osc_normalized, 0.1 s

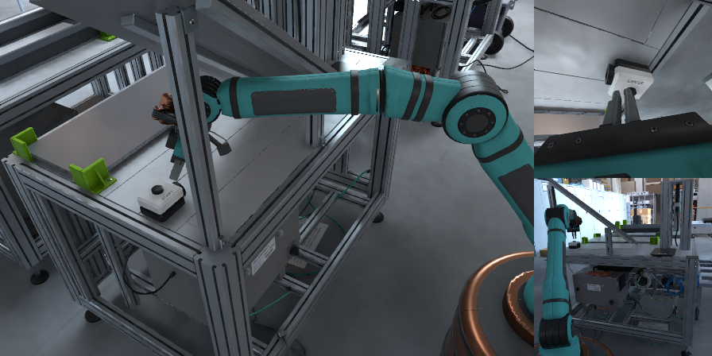R 966 453 918, 38 23 -90, -51 86 0, 7. Camera 260 1059 1616, 45 -63 -63, -84 -55 -5

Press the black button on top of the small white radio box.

[-0.134, -0.062, 0.002, 0.003, -0.005, -0.012, 0.32]
